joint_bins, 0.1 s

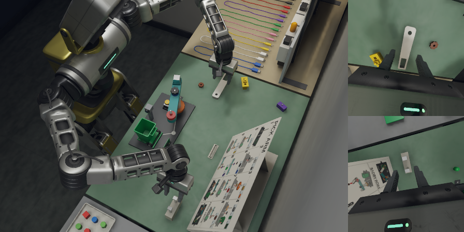R joints 104 39 -116 89 -89 85 -42, 494 -261 133, 0 -26 -97, -100 -1 0, 42. L joints 95 63 -111 105 -92 73 -49, 418 308 72, 0 -1 -100, -100 2 0, 56. Torso joints 405. Base. Camera 739 -546 1231, -31 43 -85, 88 48 -7

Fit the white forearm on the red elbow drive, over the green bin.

128 128 128 128 128 128 128 96 126 128 128 127 126 125 129 131 128 128 128 128
